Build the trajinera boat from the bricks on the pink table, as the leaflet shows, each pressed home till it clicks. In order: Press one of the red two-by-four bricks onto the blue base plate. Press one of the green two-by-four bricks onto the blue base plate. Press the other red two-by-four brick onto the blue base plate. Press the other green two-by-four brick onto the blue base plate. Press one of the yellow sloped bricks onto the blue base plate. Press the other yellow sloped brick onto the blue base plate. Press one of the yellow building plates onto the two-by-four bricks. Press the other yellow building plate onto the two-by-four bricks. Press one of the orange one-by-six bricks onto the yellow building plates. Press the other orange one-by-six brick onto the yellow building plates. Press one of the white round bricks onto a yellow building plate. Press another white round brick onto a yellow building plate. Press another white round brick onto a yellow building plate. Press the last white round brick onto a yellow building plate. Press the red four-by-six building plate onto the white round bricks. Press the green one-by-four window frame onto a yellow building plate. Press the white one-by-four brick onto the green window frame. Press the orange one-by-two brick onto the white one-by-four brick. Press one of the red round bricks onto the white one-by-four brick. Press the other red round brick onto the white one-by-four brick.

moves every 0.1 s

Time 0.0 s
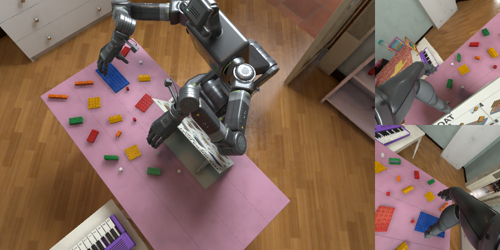C569 R424752422500600500417500444096t515488623i521606624m504606625r487607622l472604602e425744500 L483734337500600500583500556096t515512623i521394624m504394625r487393622l472396602e552743329

R501499501 L501499501
R501495501e501495502 L501495502
R502488502e504484506 L502487502e501491503
R503478502499500501500e507472509 L503478503499500501500e502483506
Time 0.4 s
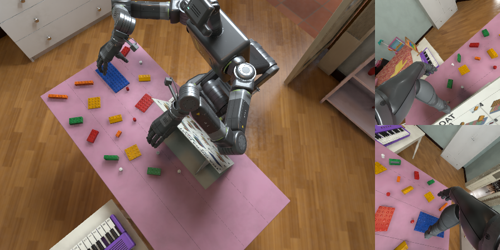C569 R424749422500600500417500444096t515488623i521606624m504606625r487607622l472604602e426741501 L483731338500600500583500556096t515512623i521394624m504394625r487393622l472396602e552741330

R503472503e510465510 L504472503e501479508
R502468502e511462509 L502469502e499476509
R500470501e510463507 L500469501e499475509
R499475500e509469506 L499474500500500500500e499478508
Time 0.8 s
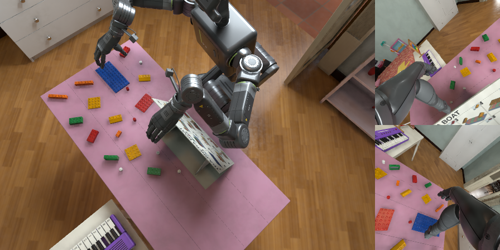C569 R425736422499600500417499444096t515488623i521606624m504606625r487607622l472604602e430726505 L484719338499600500583501556096t515512623i521394624m504394625r487393622l472396602e552731333

R499478500e508473505 L500479500e501481507
R500480501e508476505 L500481500e502482507
R501479501e508474505 L500479501e501480507
R501480501e508475504 L500479501e501481507
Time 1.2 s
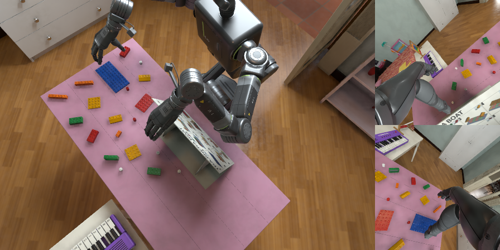C569 R424728422499600500417499444096t515488623i521606624m504606625r487607622l472604602e433716507 L484711338499600500583501556096t515512623i521394624m504394625r487393622l472396602e552723336

R500480500e508474504 L500480500e500481507
R499482500e507475503 L499482500e500483507
R499487500e506478504 L499487500500500499500e499487507
R499495500500500499500e504486503 L499494500e498494506
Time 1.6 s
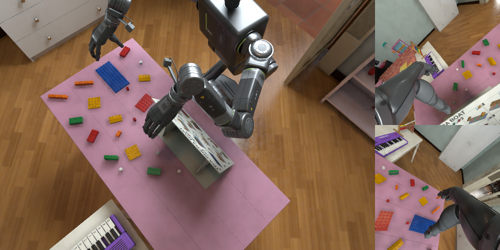C569 R424723422500600500417499444096t515488623i521606624m504606625r487607622l472604602e436706508 L483705338500600500583500556096t515512623i521394624m504394625r487393622l472396602e553717339

L499499500e498500503
L500500500500500500500
L500499501
hold
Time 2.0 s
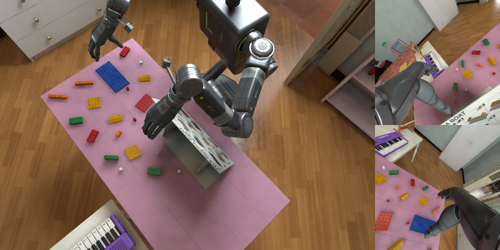C569 R423723422501600500417500444096t515488623i521606624m504606625r487607622l472604602e437705509 L483706337500600500583500556096t515512623i521394624m504394625r487393622l472396602e552717339

hold
hold
R502499501
R504501500499500498500
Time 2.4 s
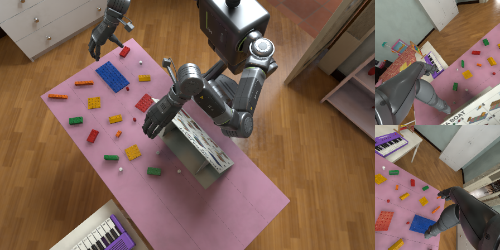C569 R424723422500600500417500444096t515488623i521606624m504606625r487607622l472604602e437704509 L483706338500600500583500556096t515512623i521394624m504394625r487393622l472396602e552717339

R506503499498500495500e500500503
R509504499496499492500e500500505
R513505498495500490500e500500507
R517506498494500488500e500502507
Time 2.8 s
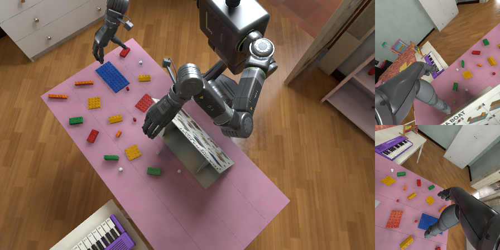C569 R428725420512599494418507444096t515488623i521606624m504606625r487607622l472604602e437705511 L483706337500600500583500556096t515512623i521394624m504394625r487393622l472396602e552717339

R520505497493500485500e500503509 L501498501
R523505497491501482500e500504511
R526505497491502479500e501502513
R528503498490503476500e501503514
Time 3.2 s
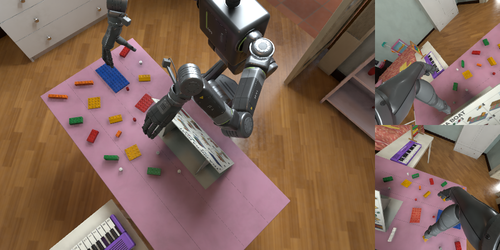C569 R439728418537591483420521443096t515488623i521606624m504606625r487607622l472604602e437706515 L483706337500600500583500556096t515512623i521394624m504394625r487393622l472396602e552717339

R530498498490504473500e501504515
R532495499490506470500e501506515
R532490499489507467500e502504517
R531485500489509464500e503503520
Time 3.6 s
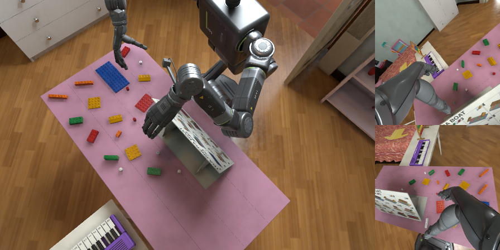C569 R452725417568565467430545445096t515488623i521606624m504606625r487607622l472604602e437707521 L483706337500600500583500556096t515512623i521394624m504394625r487393622l472396602e552717339

R528480500490511461500e504502521
R524474501491513458500e504504519
R518469502492514455500e505505521
R510466502494515453500e505506521
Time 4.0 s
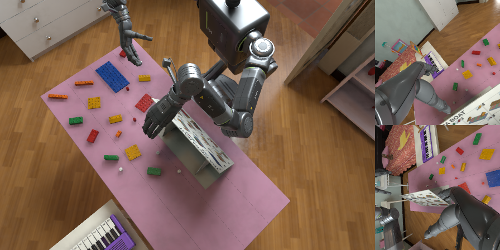C569 R462712416584514447456574449096t515488623i521606624m504606625r487607622l472604602e439709530 L483706338500600500583500556096t515512623i521394624m504394625r487393622l472396602e552717339

R502463503495517450500e507503523
R492464504496519448500e507506522
R481465506497519447500e508505523
R471470508498520444500e509506523
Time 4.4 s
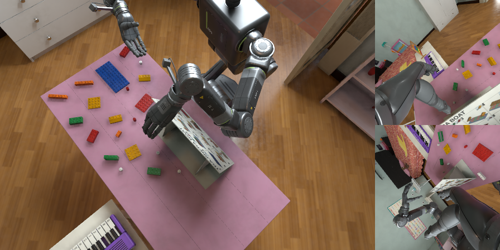C569 R456696417556458429503587450096t515488623i521606624m504606625r487607622l472604602e442710539 L483706338500600500583500556096t515512623i521394624m504394625r487393622l472396602e552717339

R462476510499520444500e510504523
R455485513500520443500e511505524
R450494516501520442500e511505521
R448505519501520441500e512504522
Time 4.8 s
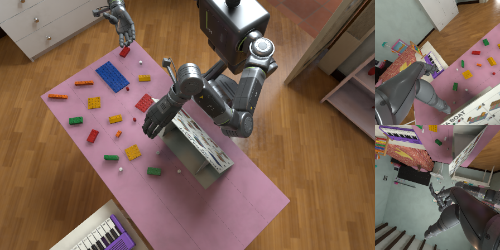C569 R435690422490439422551564443096t515488623i521606624m504606625r487607622l472604602e446712548 L483706338500600500583500556096t515512623i521394624m504394625r487393622l472396602e552717339

R448516522502520441500e513503522
R450526526502520442500e513503520
R455534529502520443500e514503521
R462543531502519444500
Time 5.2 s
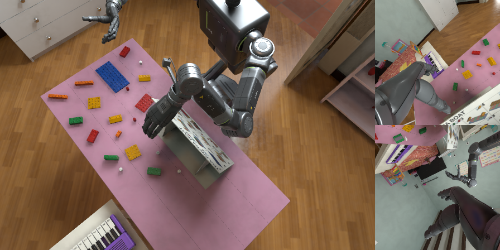C569 R413704433431475432567516427096t515488623i521606624m504606625r487607622l472604602e451713557 L483706338500600500583500556096t515512623i521394624m504394625r487393622l472396602e552717339

R470548533502519445500
R477552535502520447500e514503517
R482554538503521449500
R487555540504521451500
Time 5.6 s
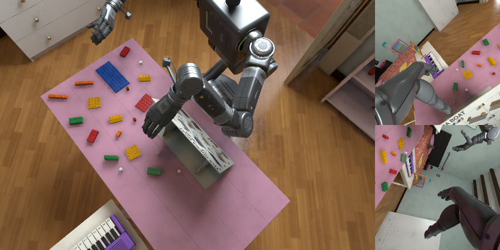C569 R402728448418535454540478411096t515488623i521606624m504606625r487607622l472604602e457714564 L483706338500600500583500556096t515512623i521394624m504394625r487393622l472396602e552717339

R493552541504522454500
R498549542505523456500
R504545542506522459500
R509539539506520462500
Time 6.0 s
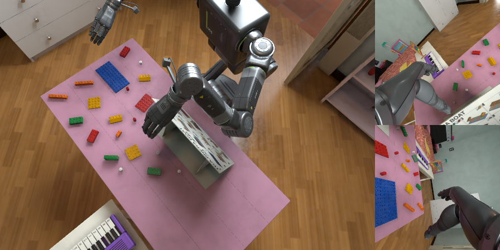C569 R403749466444580480496473404096t515488623i521606624m504606625r487607622l472604602e462714569 L483706338500600500583500556096t515512623i521394624m504394625r487393622l472396602e552717339

R514532536506517467500
R517527532505515470500
R518521527505513474500
R517516522505511477500
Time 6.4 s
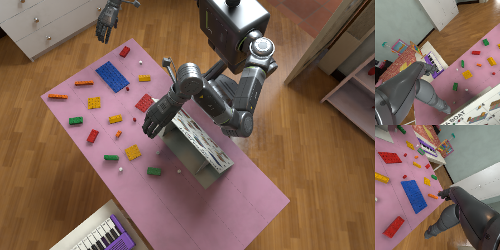C569 R410761478477597494468487406096t515488623i521606624m504606625r487607622l472604602e465714572 L483706338500600500583500556096t515512623i521394624m504394625r487393622l472396602e552717339

R516511519504509481500
R515508515503507485500
R513506511502506488500
R509503508502504491500
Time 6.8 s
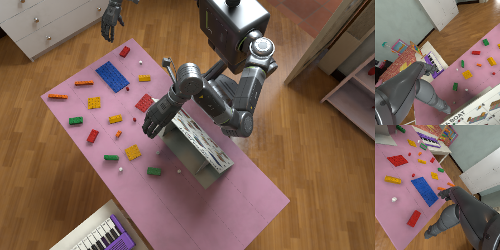C569 R416764484497600499457498410096t515488623i521606624m504606625r487607622l472604602e467714573 L483706338500600500583500556096t515512623i521394624m504394625r487393622l472396602e552717339

R506501505
hold
hold
R501499500500500500500
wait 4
R502497499
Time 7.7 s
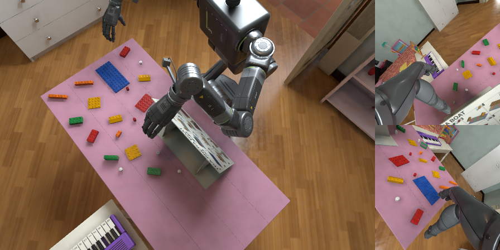C569 R417765485500600500456500410096t515488623i521606624m504606625r487607622l472604602e468714573 L483706338500600500583500556096t515512623i521394624m504394625r487393622l472396602e552717339

hold
hold
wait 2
Ri499500500m500492500r500498500
Ri497500500m500470494r500475500l501490505
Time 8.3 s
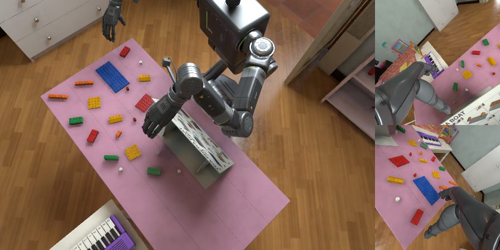C569 R417764485500600500456500410096t515488623i521606624m504604625r487606622l472604602e467714573 L483706338500600500583500556096t515512623i521394624m504394625r487393622l472396602e552717339

Ri495500500m501447474r501445484l504460505
Ri495500500m502450454r502442459l507438483
Rm502471458r502463447l506449456
Rl503477457
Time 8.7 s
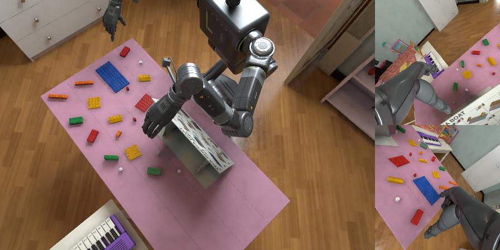C569 R417764485500600500456500410072t515488623i515605624m506545582r489541582l478541586e467714573 L483706338500600500583500556096t515512623i521394624m504394625r487393622l472396602e552717339

Rl500498477
Rm500500498r500501497l500501494
Rr500500499l501500498
Rl501500498
hold
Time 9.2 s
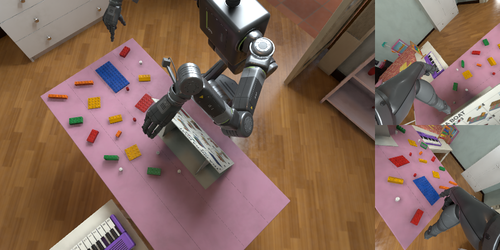C569 R417764485500600500456500410072t515488623i515605624m506544575r490540567l479538562e467714573 L483706338500600500583500556096t515512623i521394624m504394625r487393622l472396602e552717339

R502501500t500504501i500490502l500501498 L504499499t500496501i500504501m500504500r500505500l500503502
R502506501t500510502 L510499495500499500500t500490501i500510501m500510500r500510500l500507504e511497496
R502516501t500508502i500490502m500500499r500500499l500500498 L521499490500497500500t500489501i500512501m500512500r500512500l500509504e527493491
R501528500t500501500i500499500l500500499 L534498485500495500500t500487500i500512500m500512500r500512500l501509504e544488488
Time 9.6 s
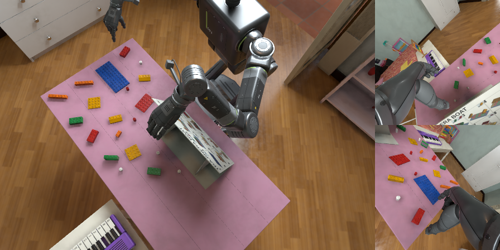C569 R417769485500600500456500410058t515496625i515594626m506544574r490540566l479539560e468714574 L487706335500600500582500558081t515501624i521406626m504405625r488405622l472404606e557715338

R502537500t500501500i500499500 L546498481500494501500t500488500i500511500m500512500r500512500l501508503e558486488
R502541500t500511501i500490501m500500498r500501499l500500499 L552499481501494501500t500488500i500511500m500512500r500512500l500509502e564484492
R501539500t500503500i500501500m500500501r500500501l501500500 L555500483501493500500t500487500i500511500m500512500r500512500l500513501e565487497
R500532500t500505501i500495501m500499500r500501500l501500500 L556499486501493500500t500488500i500511500m500512500r500512500l500513500
